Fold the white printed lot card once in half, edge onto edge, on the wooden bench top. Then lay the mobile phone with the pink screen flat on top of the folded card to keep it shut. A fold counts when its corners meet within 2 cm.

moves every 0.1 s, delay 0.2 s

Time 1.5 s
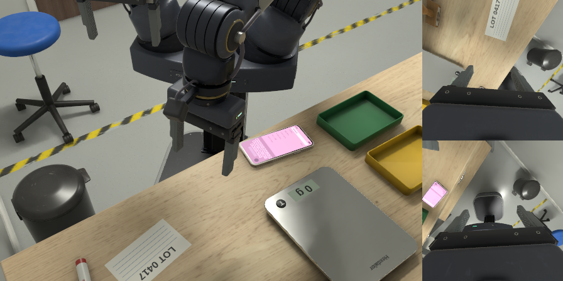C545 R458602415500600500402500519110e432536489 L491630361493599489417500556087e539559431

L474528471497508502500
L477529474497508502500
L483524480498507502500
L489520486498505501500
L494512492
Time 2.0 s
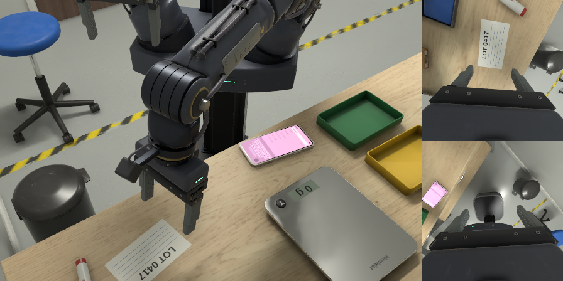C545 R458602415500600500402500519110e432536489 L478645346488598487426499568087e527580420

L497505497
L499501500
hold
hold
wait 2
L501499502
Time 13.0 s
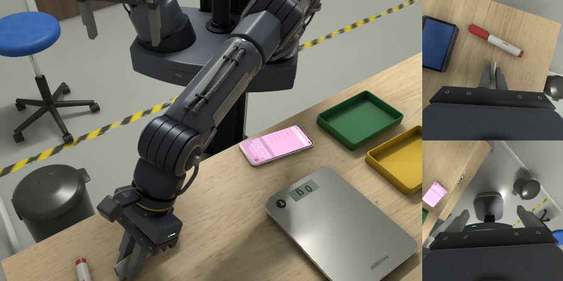C545 R458602415500600500402500519110e432536489 L464655329466587465428500569007e525591416

hold
L501499501
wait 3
L501499501500500500540
L501499501500500500540
L500499501500500500540
L500499502500500500540
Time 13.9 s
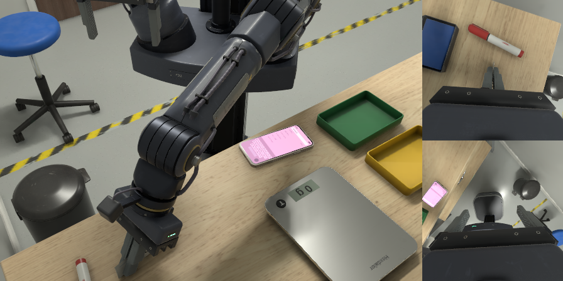C545 R458602415500600500402500519110e432536489 L464655329467587465428500569002e525591416

L500499502500500500530
L501499501
hold
L501499501
L504495502
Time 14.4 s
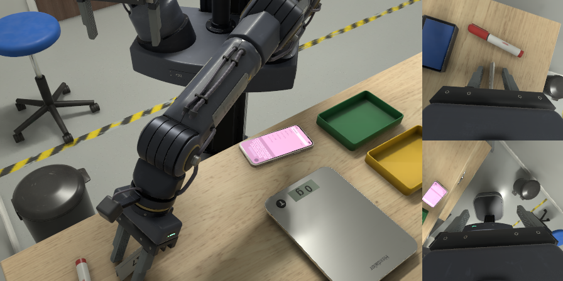C545 R458602415500600500402500519110e432536489 L464655330467588465428500569050e524591416

L509487504
L515484505
L519486503
L522491500
L521495498
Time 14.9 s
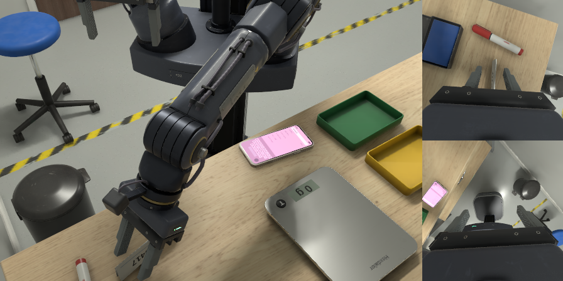C545 R458602415500600500402500519110e432536489 L468651331467587465428500569050e530584417

L519497498
L517497498
L515495499
L510494500
L505495501
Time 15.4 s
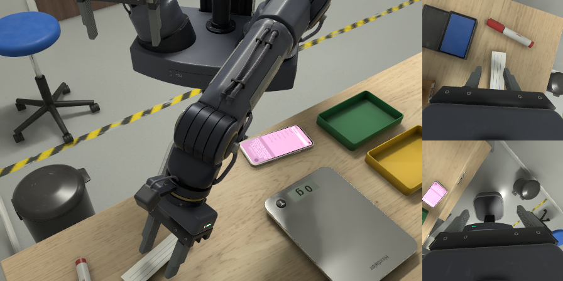C545 R458602415500600500402500519110e432536489 L479648329467587465428500569050e537581417

L502497502
hold
hold
hold
hold
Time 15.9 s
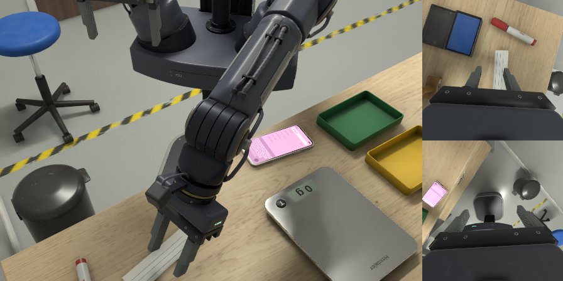C545 R458602415500600500402500519110e432536489 L481647329467588465428500569050e538580417

L500499501
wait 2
L506497510500501500531
L514494521500503499500
L523492533501505499500
L528494540501506499500e537470517
L531495543501507499500
L531497544502507498500
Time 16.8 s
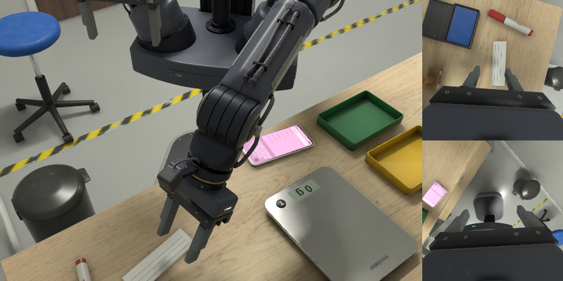C545 R458602415500600500402500519110e432536489 L487645339466588467431500572071e549568424

L530498543502507498500
L530499543502507499500
L529499542502507499500
L530500543502507498500
L530501543501507498500
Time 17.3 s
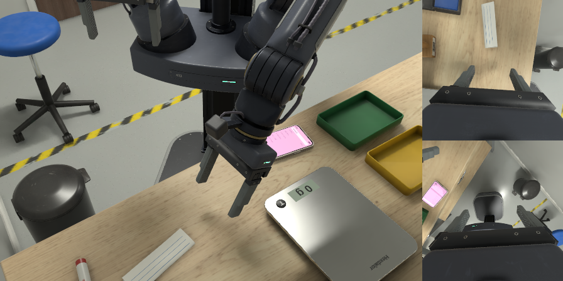C545 R458602415500600500402500519110e432536489 L504644362464589474441500581081e567555437

L531502544501507498500
L531503544502507498500
L529504542502506498500
L528505540501506499500
L525506536501506499500
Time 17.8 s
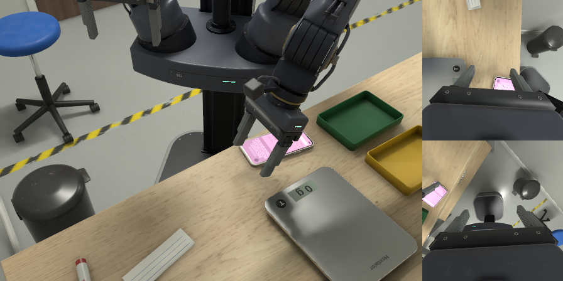C545 R458602415500600500402500519110e432536489 L520645385464591480452500587081e579548453

L520506528501505499500
L514505520501503499500
L507502511
L503501506
hold
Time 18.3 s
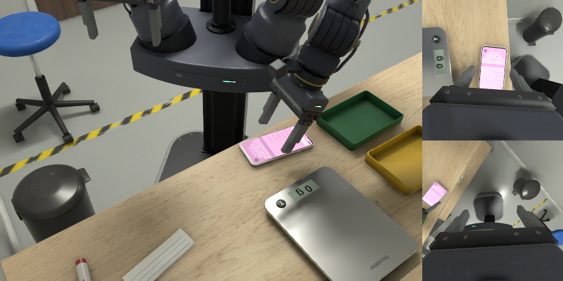C545 R458602415500600500402500519110e432537489 L530648400464592484458500591081e583545462

hold
hold
hold
L499506499
L499512498
L499514499
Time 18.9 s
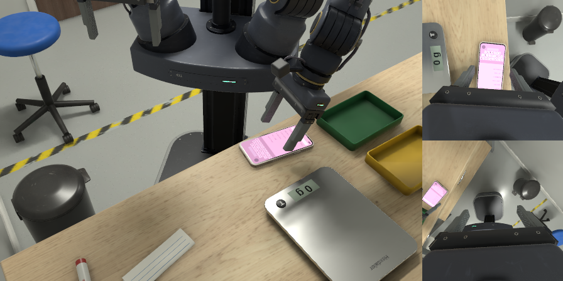C545 R458602415500600500402500519110e432536489 L531649401464592484458500591081e583545462

L500512501
L500509502
L500505501
L500502501
hold
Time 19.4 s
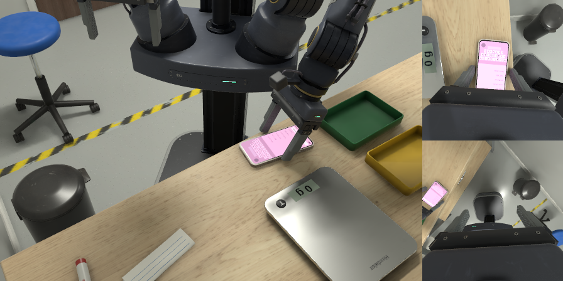C545 R458602415500600500402500519110e432537489 L531655400464592484458500591081e584547458

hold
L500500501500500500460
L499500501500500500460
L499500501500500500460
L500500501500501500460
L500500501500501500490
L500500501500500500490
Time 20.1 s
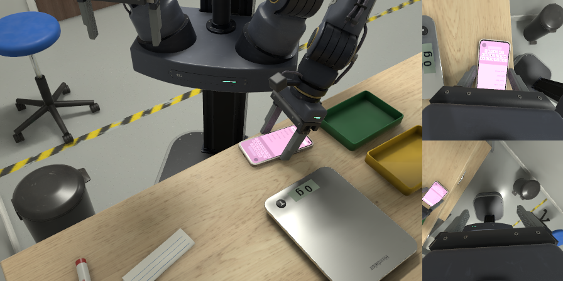C545 R458602415500600500402500519110e432536489 L531655400464592484459500591072e584548457

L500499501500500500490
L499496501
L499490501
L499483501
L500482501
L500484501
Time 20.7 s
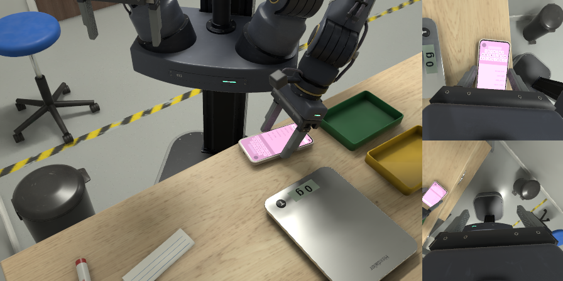C545 R458602415500600500402500519110e432537489 L530652400464592484459500591072e583546460

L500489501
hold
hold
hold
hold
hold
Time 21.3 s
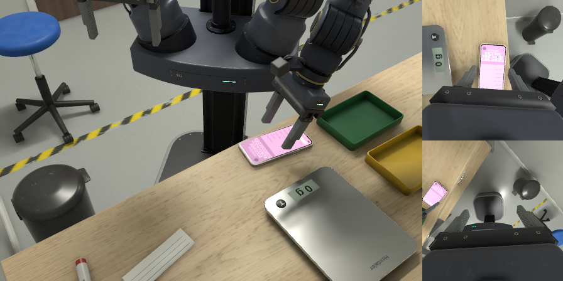C545 R458602415500600500402500519110e432537489 L531648400464592484459500591072e583545463

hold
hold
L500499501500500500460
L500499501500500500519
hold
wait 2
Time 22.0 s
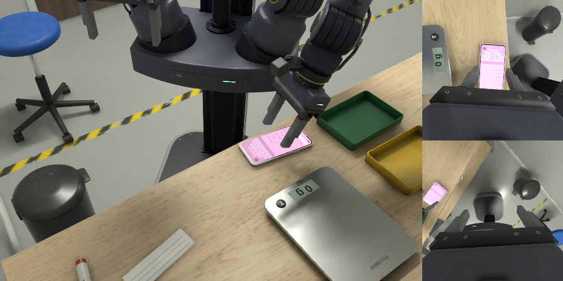C545 R458602415500600500402500519110e432537489 L531647400464592484459500591064e583545463

hold
hold
L500503501500499500500
L499511502500498500500
L499516502
L499515501
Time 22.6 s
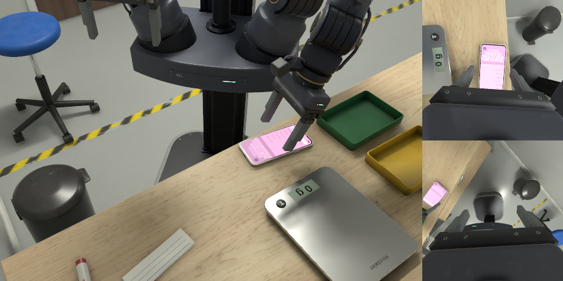C545 R458602415500600500402500519110e432537489 L531649400464592484458500591081e583545461

L500511501
L500508502
L500504501
hold
hold
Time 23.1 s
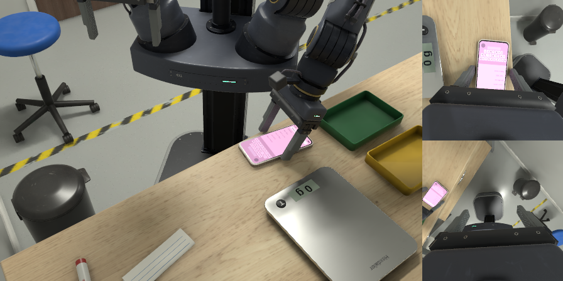C545 R458602415500600500402500519110e432536489 L530655401464592484458500591081e583547457

hold
L500500501500500500460
L500500501500500500460
L500500501500500500460
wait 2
L499500501500500500460
L499500501500500500490
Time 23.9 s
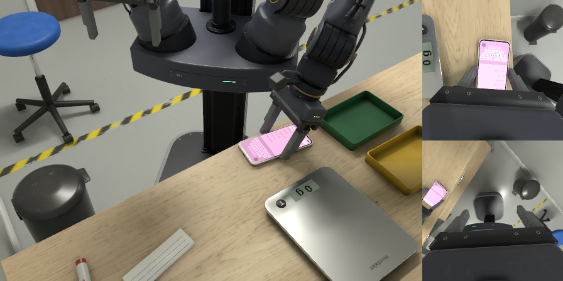C545 R458602415500600500402500519110e432537489 L530655401464592483457500590072e583547457

L499498501500500500490
L499494501500500500490
L499487501
L500482501
L500482501
L500486501
L500491501
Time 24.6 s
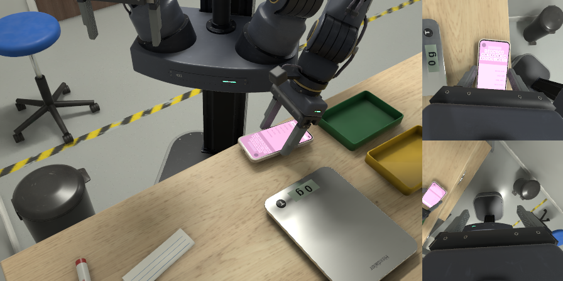C545 R458602415500600500402500519110e432537489 L530651401464592483457500590072e583546461

hold
hold
hold
L493498493500498500500
L486497483500497500500
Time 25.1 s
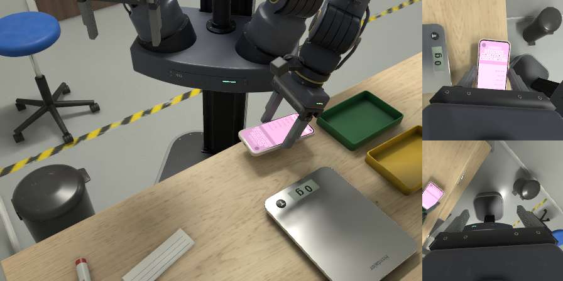C545 R458602415500600500402500519110e432537489 L530648401464592483457500590072e583544463

L478497473500496499500
L473496467499494500500
L469496463499494500500
L469496463500494500500
L469496462500493500500
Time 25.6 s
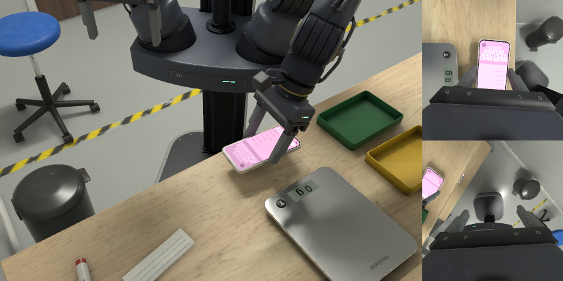C545 R458602415500600500402500519110e432537489 L520647388466592481451500587072e578547453

L469497462499493500500
L469497462499494500500
L469498463499494501500
L470498463499494501500
L469499462499494500500
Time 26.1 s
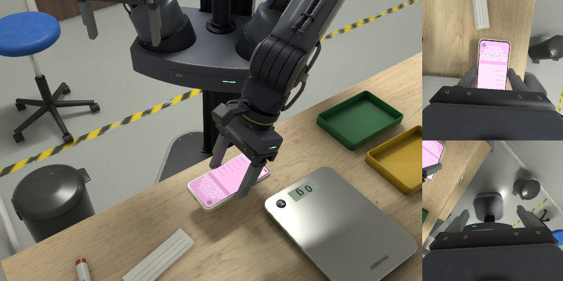C545 R458602415500600500402500519110e432536489 L502646364469592477440500580072e562556435

L470500463499493500500
L470501463499493500500
L470501463500494500500
L471503464500494500500
R500500501 L475507469499494501500
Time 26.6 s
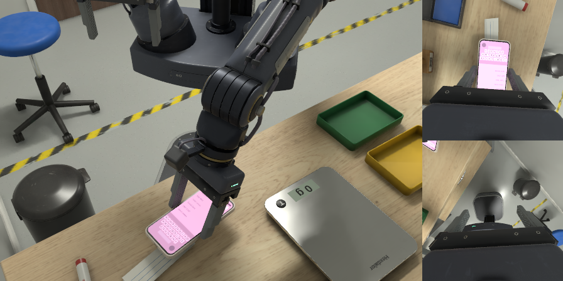C545 R458602415500600500402500519110e432536489 L486647343472592474431500572072e543570422

L481510476499495501500
L490511486
L498511496
L501509501499500500500
L501507502
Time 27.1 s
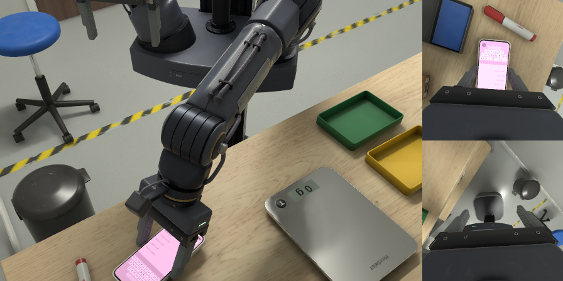C545 R458602415500600500402500519110e432536489 L477652332474592472426500567072e531585417

L501504501
L501502501
hold
hold
hold
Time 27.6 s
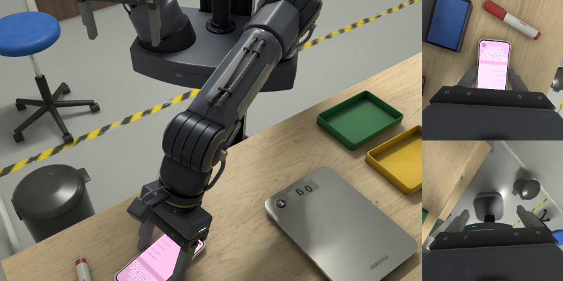C545 R458602415500600500402500519110e432536489 L477655332474592471426500567072e531586416

L501500501500500500513
hold
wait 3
L500499501
L500494501
L500486501
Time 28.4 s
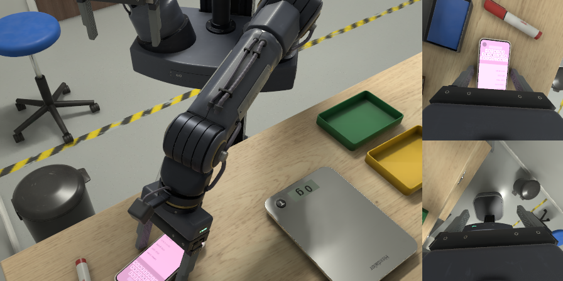C545 R458602415500600500402500519110e432536489 L477655332474592471426500567085e531586416

L501473503
L502461507
L504453511
L506452514
L507458513
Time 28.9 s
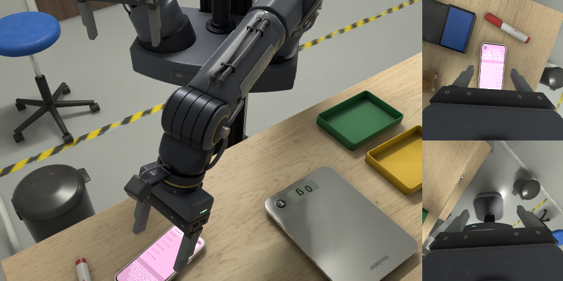C545 R458602415500600500402500519110e432536489 L478640335474592471426500567085e533578420

L505467512
L503481509
L502492505
hold
hold
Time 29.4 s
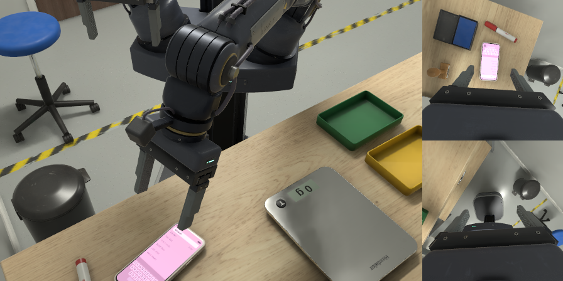C545 R458602415500600500402500519110e432536489 L480625339474592471426500567085e535570424

hold
hold
hold
hold
hold
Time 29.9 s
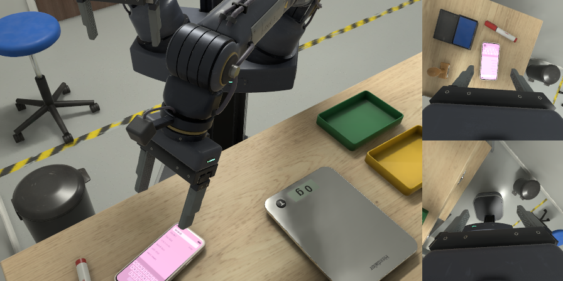C545 R458602415500600500402500519110e432536489 L480625339474592471426500567085e536569424

hold
hold
hold
hold
hold
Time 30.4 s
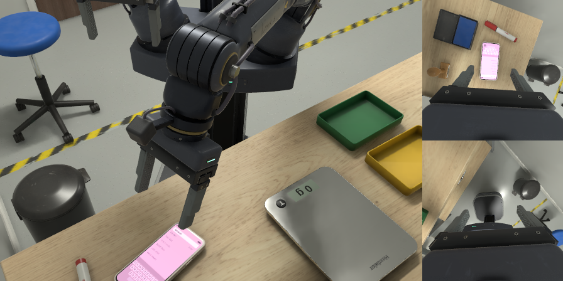C545 R458602415500600500402500519110e432536489 L480625339474592471426500567085e536569424

done
